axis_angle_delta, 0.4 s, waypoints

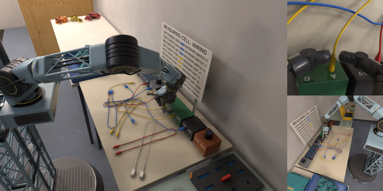R 757 76 48, -17 23 -96, -28 92 27, 12, tips 0 -19 158, 30 123 159, 0 16 160, -30 122 160. Base. Camera 413 -843 909, 19 76 -62, 97 -23 1

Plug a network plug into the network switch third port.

position: -2.9 -0.2 3.2; rotation: -0.16 -0.09 -0.98 17.2; gripper: 1.5; thumb: 0.0 -0.3 0.0; index: 0.0 0.1 -0.1; middle: 0.0 0.3 0.0; ring: 0.0 0.3 -0.2
base: 0.0 0.0 0.0
